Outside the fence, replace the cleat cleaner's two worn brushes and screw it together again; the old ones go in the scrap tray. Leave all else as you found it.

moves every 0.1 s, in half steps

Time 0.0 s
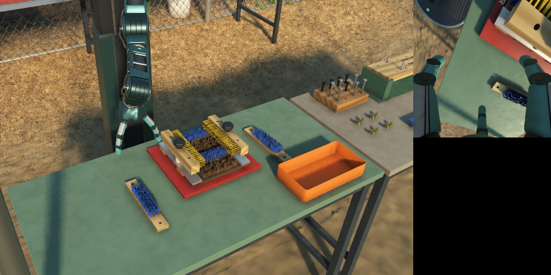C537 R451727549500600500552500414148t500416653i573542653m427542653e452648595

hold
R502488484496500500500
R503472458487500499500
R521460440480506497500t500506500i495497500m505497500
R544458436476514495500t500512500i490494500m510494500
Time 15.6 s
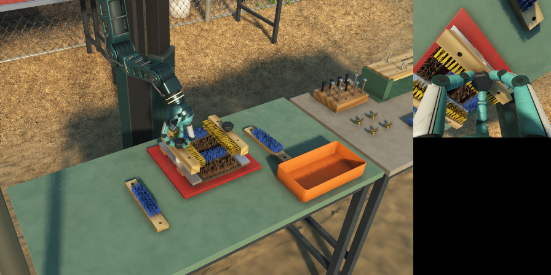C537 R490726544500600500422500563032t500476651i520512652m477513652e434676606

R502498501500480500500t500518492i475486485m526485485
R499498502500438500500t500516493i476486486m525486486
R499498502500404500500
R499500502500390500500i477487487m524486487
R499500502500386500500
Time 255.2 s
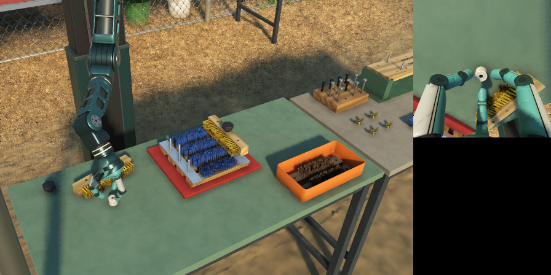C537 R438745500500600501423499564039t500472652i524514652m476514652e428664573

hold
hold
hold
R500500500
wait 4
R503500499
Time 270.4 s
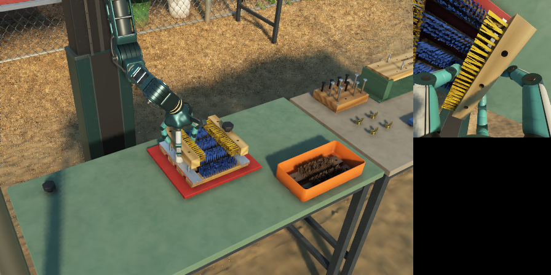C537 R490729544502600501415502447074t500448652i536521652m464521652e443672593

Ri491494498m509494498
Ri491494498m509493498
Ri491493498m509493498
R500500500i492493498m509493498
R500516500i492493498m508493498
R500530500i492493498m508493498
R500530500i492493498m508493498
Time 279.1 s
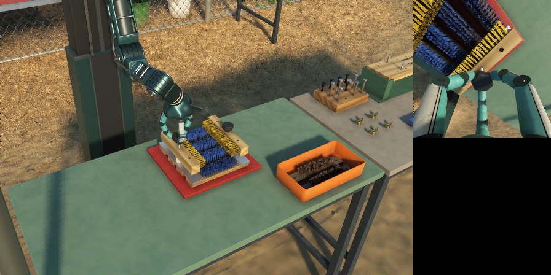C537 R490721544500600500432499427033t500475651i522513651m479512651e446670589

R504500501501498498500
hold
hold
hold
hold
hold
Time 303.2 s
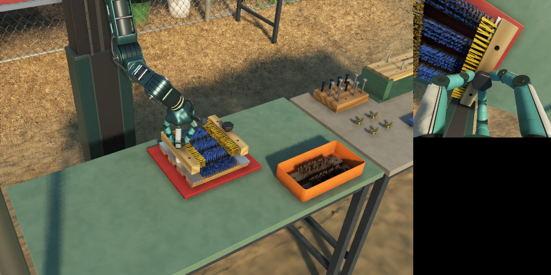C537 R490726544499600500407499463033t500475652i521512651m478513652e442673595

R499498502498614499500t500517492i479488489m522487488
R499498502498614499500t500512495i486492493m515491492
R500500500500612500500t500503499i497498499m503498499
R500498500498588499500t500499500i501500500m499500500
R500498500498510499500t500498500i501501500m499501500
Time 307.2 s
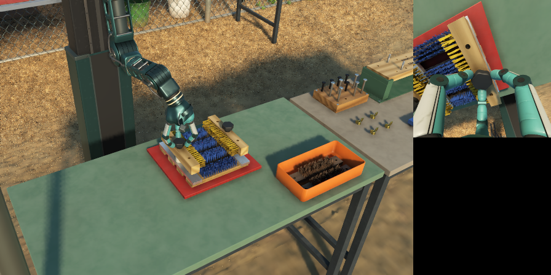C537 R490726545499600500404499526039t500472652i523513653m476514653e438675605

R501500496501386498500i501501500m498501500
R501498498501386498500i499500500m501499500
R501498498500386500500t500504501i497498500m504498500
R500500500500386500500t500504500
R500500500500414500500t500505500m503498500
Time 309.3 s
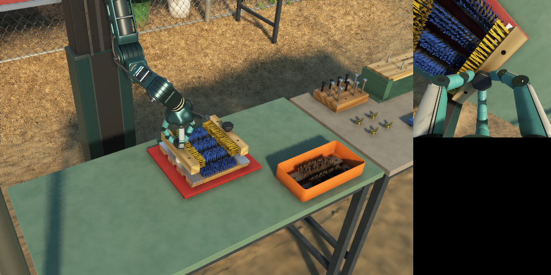C537 R490726544500600500418500443033t500475652i521512652m478513652e444672592

R502500501500614500500i481490490m519489490
R502500501498614499500
R500500500498614499500t500509497i487493494m514492494
R501500503500612500500t500502499i496498499m504498499
R502500501498598499500t500499500i501500500m499500500
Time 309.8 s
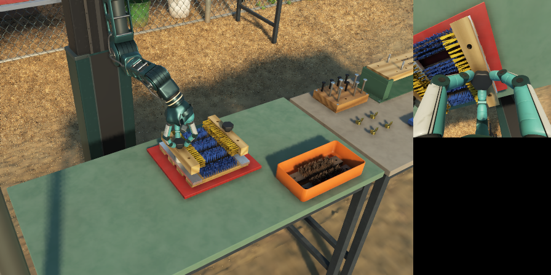C537 R490726544500600501405500531033t500474652i521512652m478513652e438675606

R502502501498524499500t500499500i501501500m499501500
R502502501500446500500t500498500i502501500m499501500
R500502500502406501500t500497500m498501500
R501500498500398500500t500499500m503498500
R501500498500396500500t500509498i489494496m511494496
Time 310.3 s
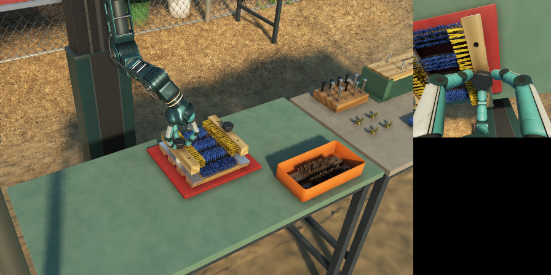C537 R490726545500600500400500504039t500471652i524514653m476514653e439675602

R500500500500410500500t500518493i479488489m522488489
R501498498500480500500t500524489i470483482m530483481
R500500500500556500500t500527486i466480476m535480475
R500500500500596500500t500526486
R500498500500604500500
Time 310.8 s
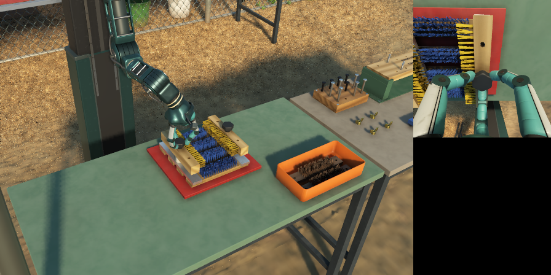C537 R490726545500600500400500505031t500476651i521512651m479512652e439675602

R500498500500606500500
R500498500498600499500
R502498501498566499500
R500500500498528499500
R500500500
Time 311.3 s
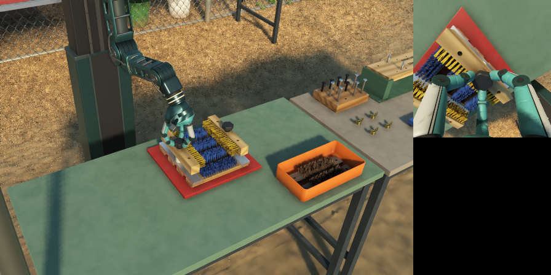C537 R490726544500600500423500564031t500477651i521512651m479512652e437676608

hold
Rt500519491i473485484m527485484
R500500500500502500500t500507497i490495496m510494496
R500500500500500500500t500499500i501500500m500500501
R500500500500500500500t500499500m499500500
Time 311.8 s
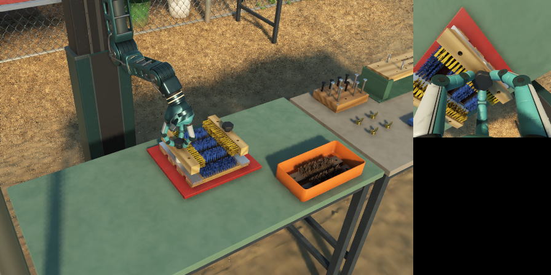C537 R490726544500600500422500563035t500475651i522513652m477513653e437676608

Rt500498500i501501500m499501500
Rt500498500i501501500m499501499
Rt500495500i505503500m495503499
Rt500494501i506503500m494503500
Rm496503500
R499496502t500497501
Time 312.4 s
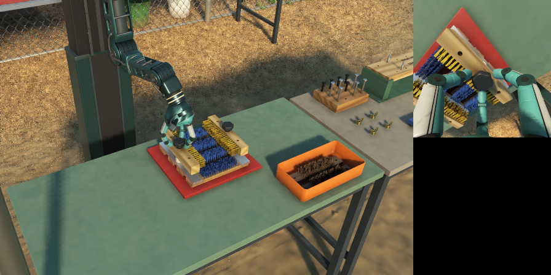C537 R490726544500600500423500563048t500469652i528516652m472516652e437676608

R499474504
R495450509t500496500i503502500m497502500
R484430519t500491500i507504500m493504500
R472422532t500486500i512507500m488507500
R464424542t500488500m489506500
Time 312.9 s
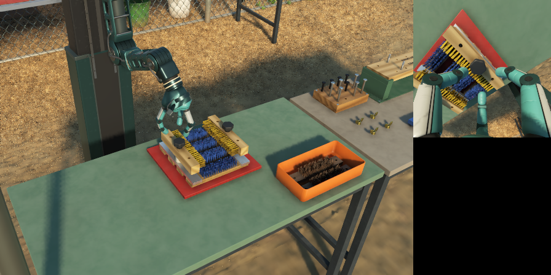C537 R488715547500600499423501563059t500462652i533519652m467519652e435676610

R460430547
R464442542
R472456534
R484476519
hold
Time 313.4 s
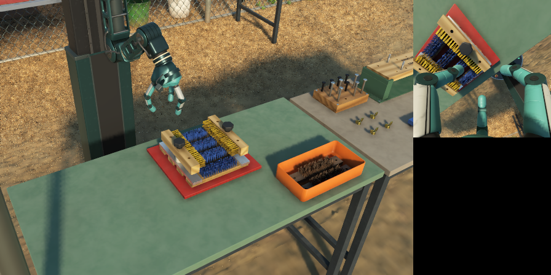C537 R479699558501600499423501563079t500452652i541524652m458524652e432676615

hold
hold
hold
hold
hold
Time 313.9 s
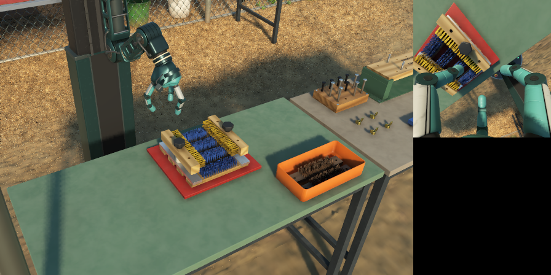C537 R479699558500600500423500563079t500452652i541524652m458524652e432676614

hold
hold
hold
hold
hold
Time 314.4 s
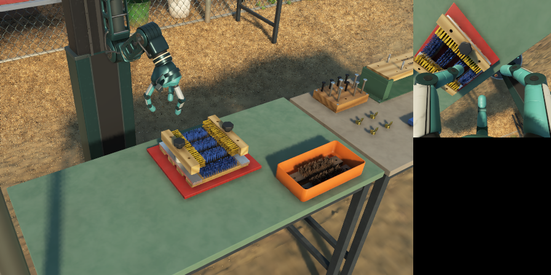C537 R479699558500600500423500563079t500452652i541524652m458524652e432676614

done
